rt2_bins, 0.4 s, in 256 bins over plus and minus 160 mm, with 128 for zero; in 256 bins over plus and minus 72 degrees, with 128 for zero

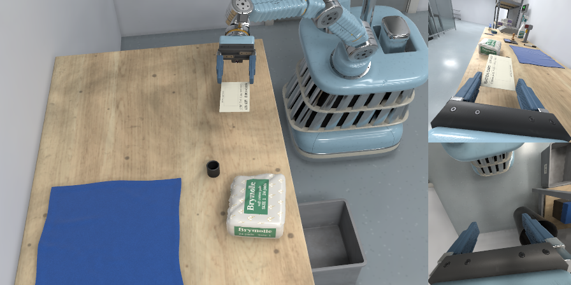R 451 18 899, 0 0 -100, 0 100 0, 94. L 558 670 991, 14 96 -25, 99 -15 0, 75. Camera 648 1740 1971, -1 -65 -76, -100 7 -5

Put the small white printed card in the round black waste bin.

0 128 128 128 128 128 128 0 125 133 135 130 127 126 82
